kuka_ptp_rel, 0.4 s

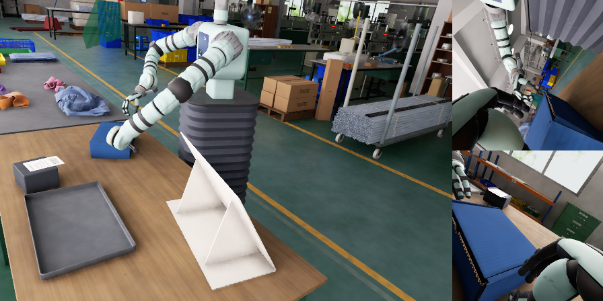R joints 50 53 -88 114 12 -45 112, 397 -85 914, 5 34 -94, 93 32 17, 20, tips 13 23 104, 18 55 105, 4 56 105. L joints 51 43 -88 48 -28 87 3, 447 184 893, 16 -65 -74, 35 74 -57, 75, tips 13 4 105, 18 -83 106, 3 -83 105. Torso joints 380. Base. Camera 479 1553 1462, -32 -86 -40, -95 30 10

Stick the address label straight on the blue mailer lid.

R: PTP_REL {A1 11.71, A2 0.75, A3 -7.70, A4 -5.01, A5 1.52, A6 16.22, A7 -14.08}
R: GRIP(20.6)
L: PTP_REL {A1 1.78, A2 4.75, A3 -0.54, A4 6.72, A5 1.65, A6 -2.50, A7 2.46}
L: GRIP(74.5)
SET_torso({t1 2.7})
